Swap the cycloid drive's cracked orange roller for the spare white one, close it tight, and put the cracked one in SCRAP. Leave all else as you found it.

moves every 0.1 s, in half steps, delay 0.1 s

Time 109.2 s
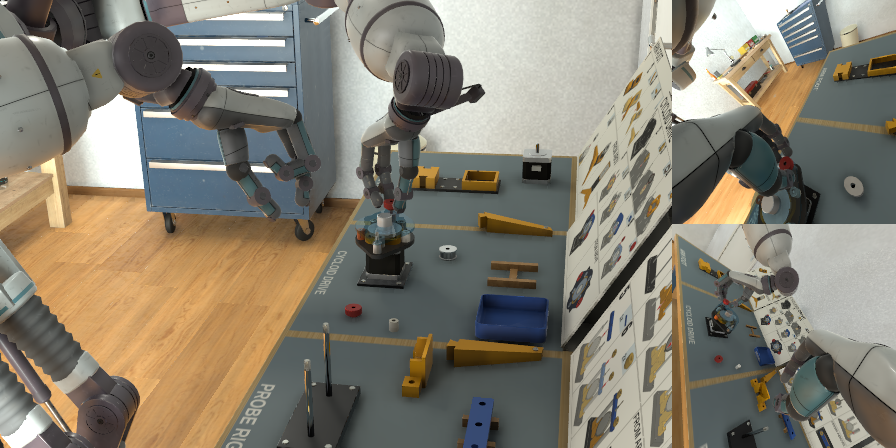C522 R480612542530594485586480547011t521536653i524579655m509555593e343585484 L518648635499600499559500419020t521463653i534422655m509422654e496565710

L501502502501496497500t501494498i499503499m500501499
L500500500502486499500t502487496i499505498m500503498
L500500500500448500500t502483496i499507498m500505498e501512515
L500500500500410500500t502486496i499505498m500504498e500516534
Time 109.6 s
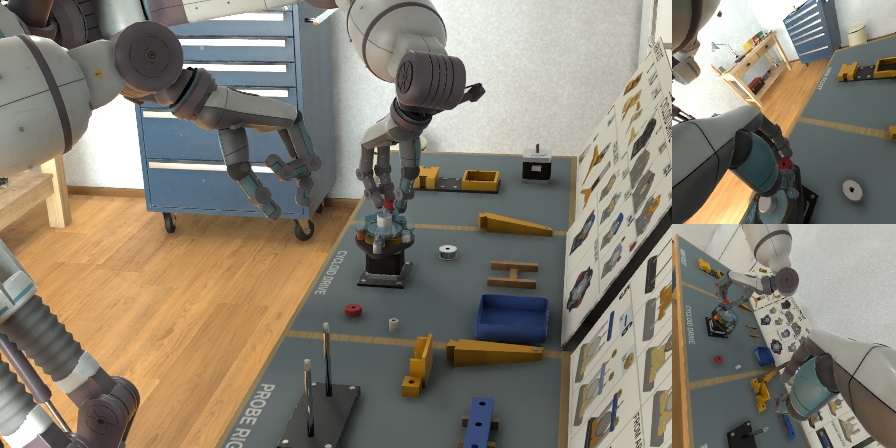C522 R480612542530594485586480547011t521536653i524579655m509555593e343585484 L518648635500600500566500425017t521462653i534424654m509424653e496565710

L501500502500394500500t502486496i498507498m500505498e497514555
L499500503498390501500e496514572
L498498501498390501500e490510590
L498500501496390501500i499507498e483500601
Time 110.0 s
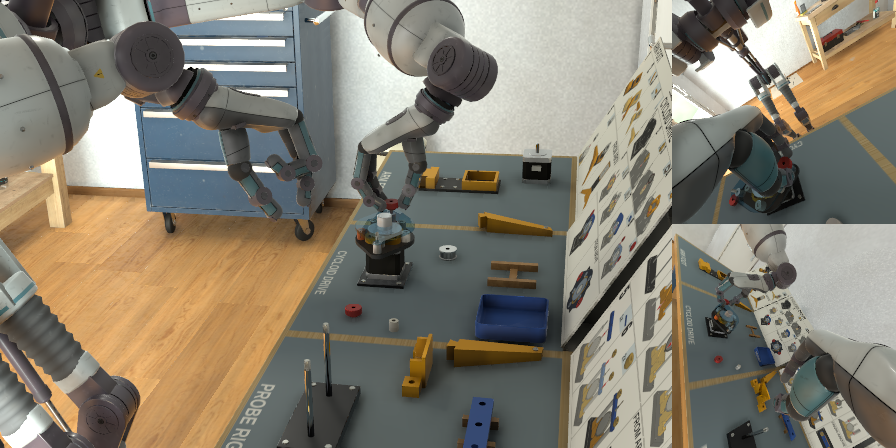C522 R480612542530594485586480547011t521536653i524579655m509555593e343585484 L518649635501600501600499495016t521461653i533424654m509424653e495568720

L498500501496390501500
L498498501496390500500e470486610
L497498499496390500500
Re502500499 L497498499496392500500e459462595
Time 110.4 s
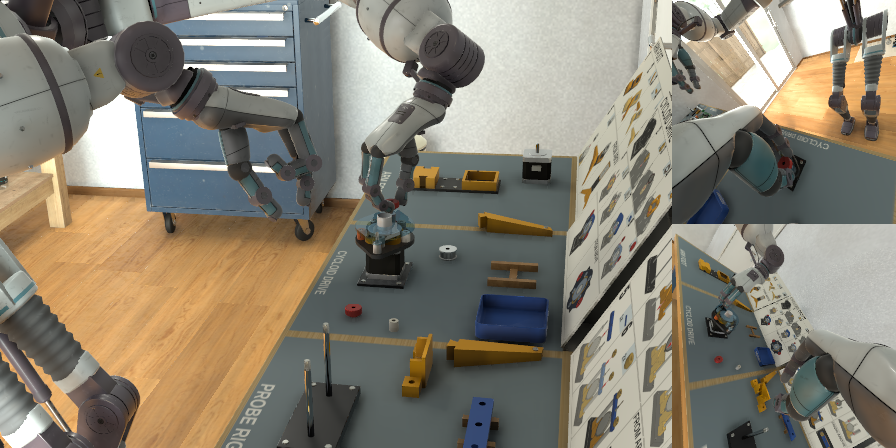C522 R480612542530594485586480547011t521536653i524579655m509555593e343584484 L518648636500600502571498570016t521461653i534424654m509424653e491566741

L497498499496402500500
L497498499497414499500e465428543
L499500498497430499500
L499500496497452497500
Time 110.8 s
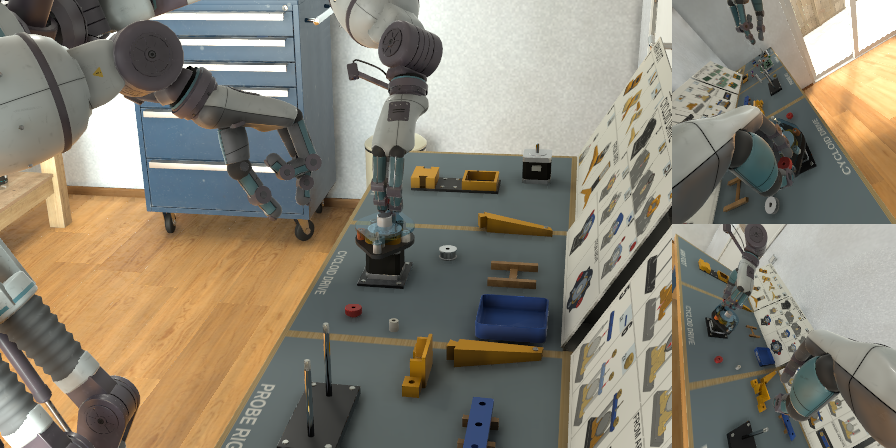C522 R480612542530594485586480547011t521536653i524579655m509555593e343584484 L518648636499600502509498600016t521461653i534425654m509424653e483554756

L499500496497468497500e486442491
L499500498499474498500
L499500498500476500500
L499500496500476500500
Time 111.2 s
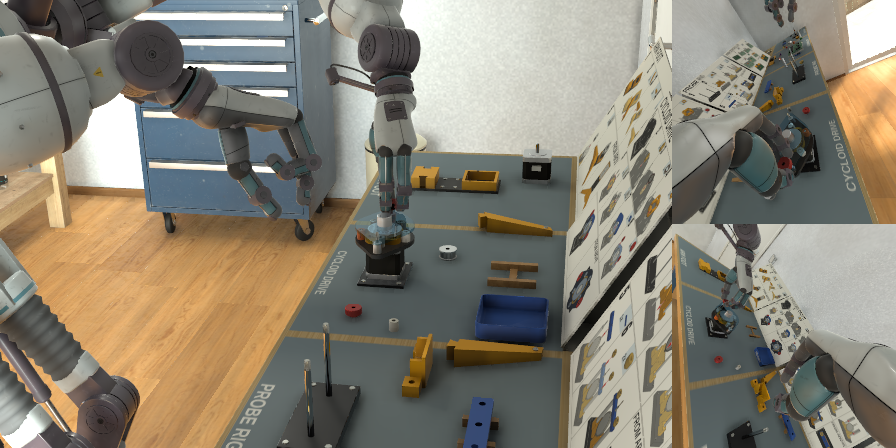C522 R480612542530594485586480547011t521536653i524579655m509555593e343584484 L518648636499600500483500599016t521461653i534425654m509424653e480541754

L499500496499476498500
L499500498501474497500e482416436
L500500500502474499500e484436448
L497500499502476499500e490466474
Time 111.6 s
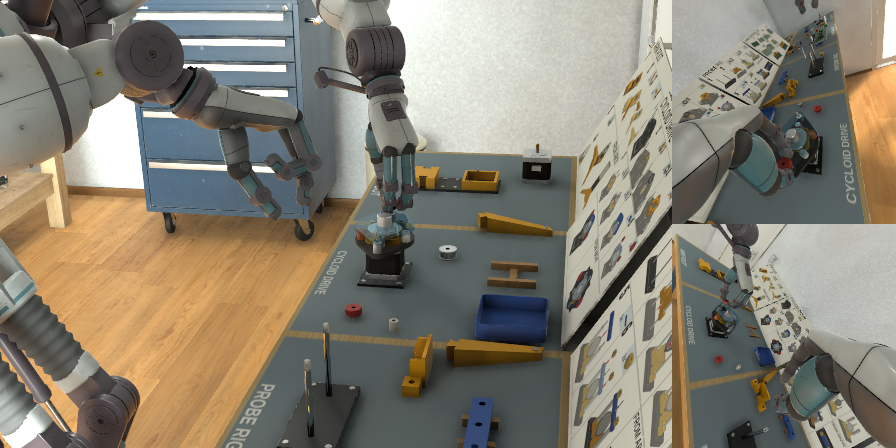C522 R480612542530594485586481547011t521536653i524579655m509555593e343584484 L518648635499600500465500594016t520461653i534425654m509424653e477527745

L497500499502478499500e496484489
L497500499500478500500t504485496i499505498m499504499
L497500499499476498500
L499500498501476497500e509542535
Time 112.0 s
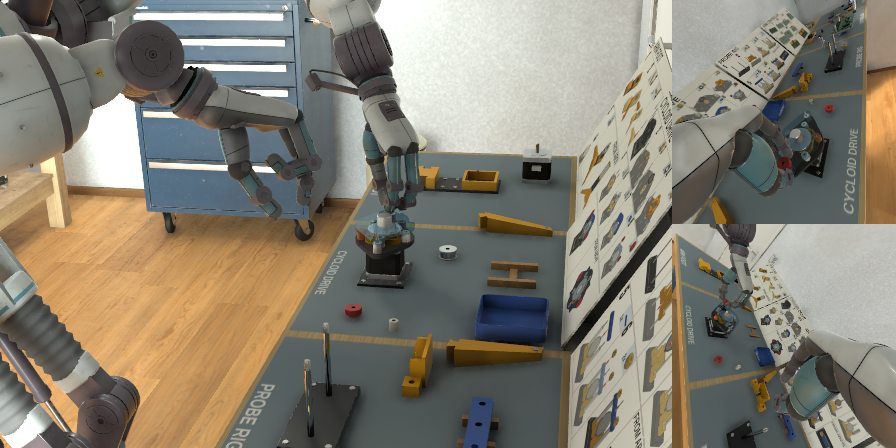C522 R480612542530594485586480547011t521536653i524579655m509555593e343584484 L518648636499600500449500586016t520461652i534425654m508424653e476522742

L499500498502476499500e511552541
L499500498500476500500e511550539
L499500498499476498500e512550530
L499500498501476497500e511546524
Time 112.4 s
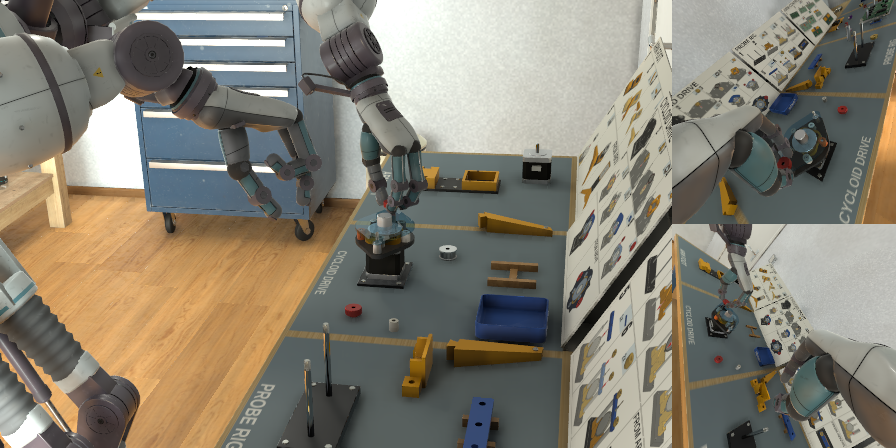C522 R480612542530594485586480547011t521536653i524579655m509555593e343584484 L518648636499600500433500575016t521461652i534425654m508424654e477532749

L499500498502458499500e516550513
L501500497500432500500
L501500497502416499500e527520453
L501500497502404499500e530498416
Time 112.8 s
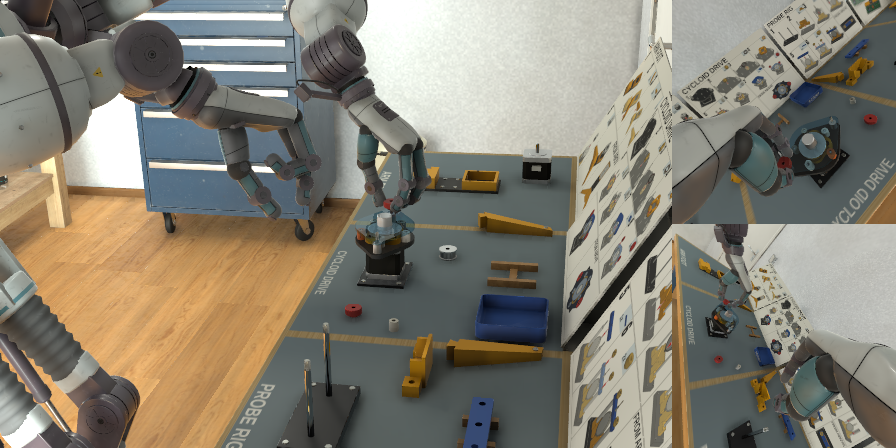C522 R480612542530594485586480547011t521536653i524579655m509555593e343584484 L518648636499600499410499543016t521460652i534424654m508424654e481542752

L501500497504394499500
L502500499504390499500e530496383
L502502499504390499500
L502500499506390498500e524514390
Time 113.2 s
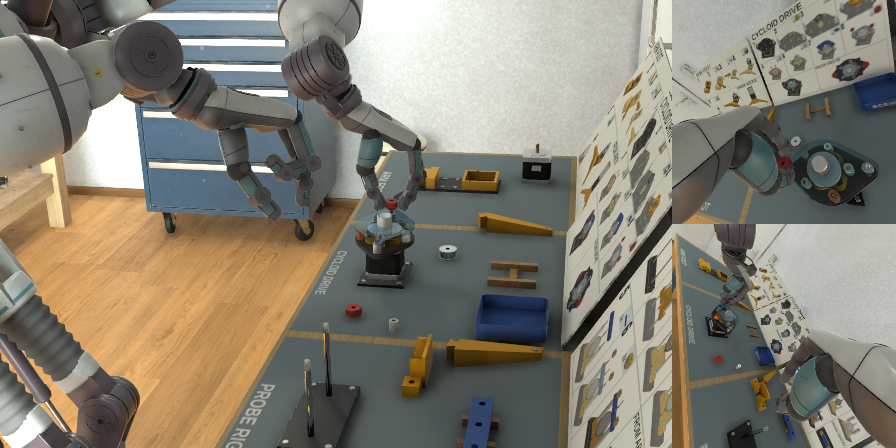C522 R480612542530594485586481547011t521536653i524579655m509555593e343584484 L518648635499600497406498466016t522460653i534424654m508424654e487542733

L502500499506390500500e518514397
L502502499505390502500e512512408
L501500502505404502500
L501500502504446500500
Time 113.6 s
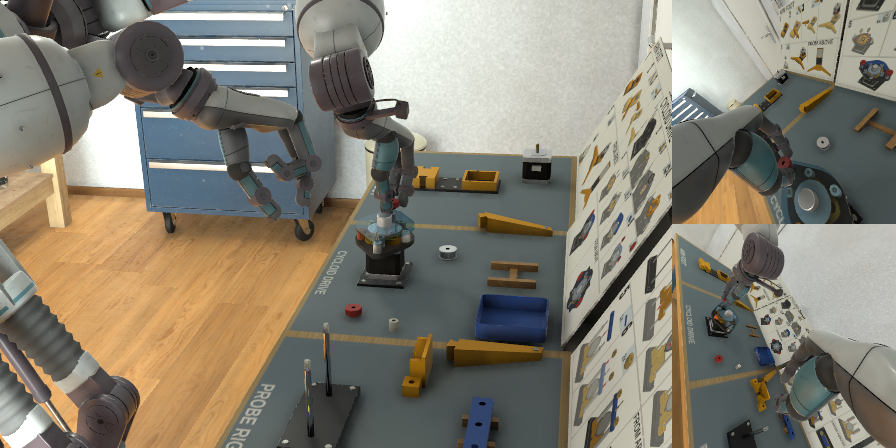C522 R480613542529594485586481547011t521536653i524579655m509555593e344584484 L518648635500600498461498408016t522460653i534424654m508424654e491545713

L501500502504482500500
L499500503503498501500
hold
Lt502482494i498509497m500506497
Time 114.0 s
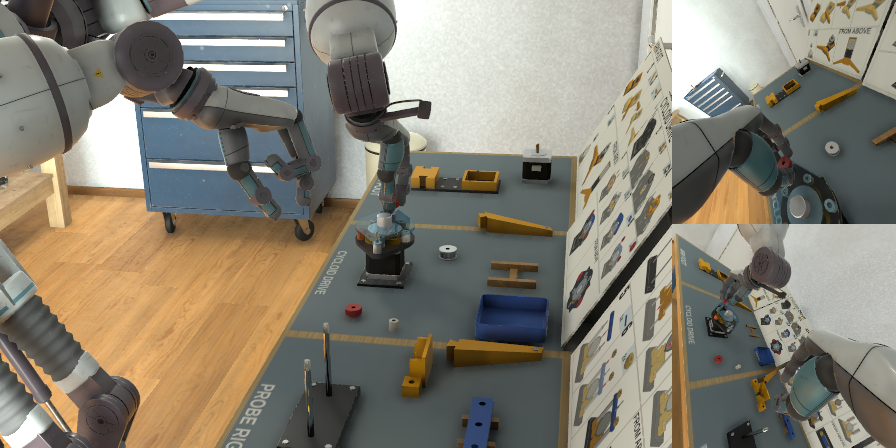C522 R480612542530594485586480547011t521536653i524579655m509555593e343584484 L518648635500600500475500403016t522460653i534424654m508424654e492547708

L501500502t502478492i498512496m500508496
L500500500
Lt502477492i498512496m500509496
L501498502m500509497
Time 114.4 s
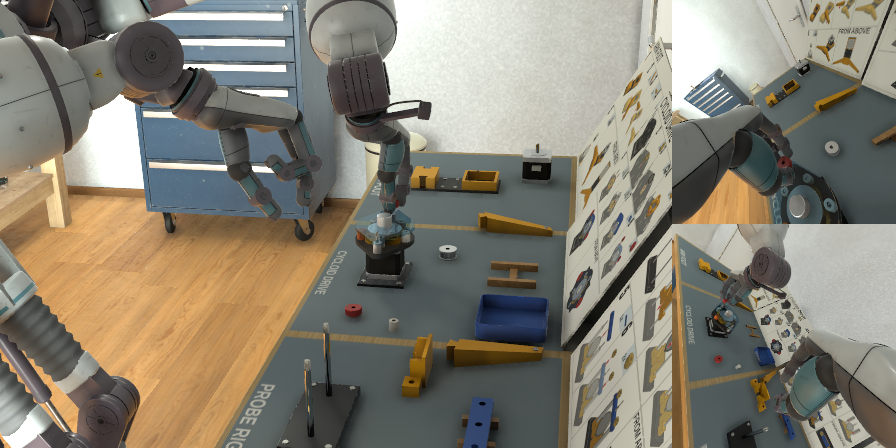C522 R480612542530594485586480547011t521536653i524579655m509555593e343584484 L518648635500600500475500403015t523459652i534424654m508424653e492547708

L501496502
L501494502
L501494502
L500494500
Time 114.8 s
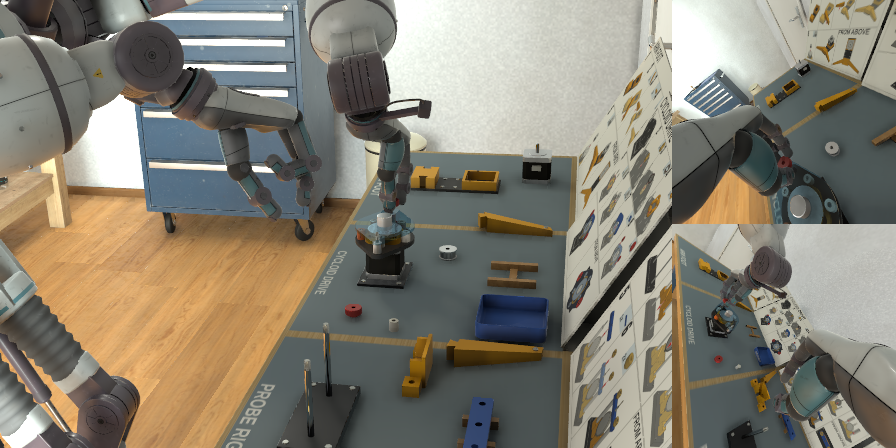C522 R480612542530594485586480547011t521536653i524579655m509555593e343584484 L518648635500600500475500403015t522459652i534425654m508424654e492547708

hold
hold
hold
L500498500
L500494500e497492499
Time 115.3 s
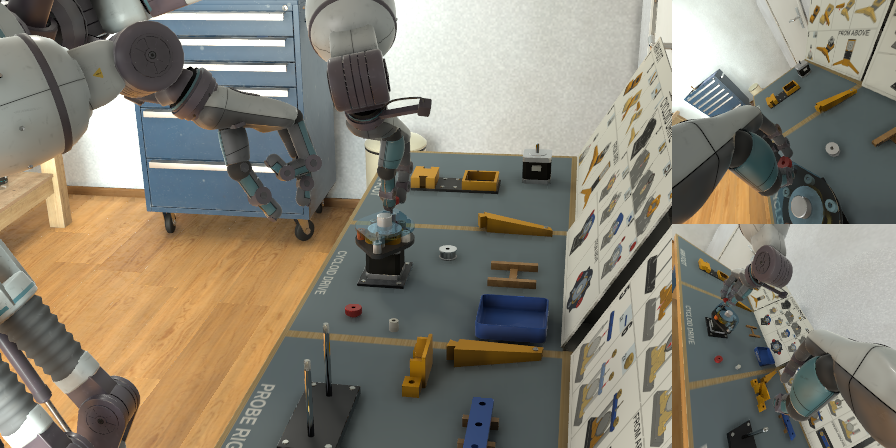C522 R480612542530594485586480547011t521536653i524579655m509555593e343584484 L518647635500600500475500403015t522459652i534424654m508424654e492547708

L500492500t501478493m500510496e497490499
L500492500e498494501
L500494500e498494501
hold
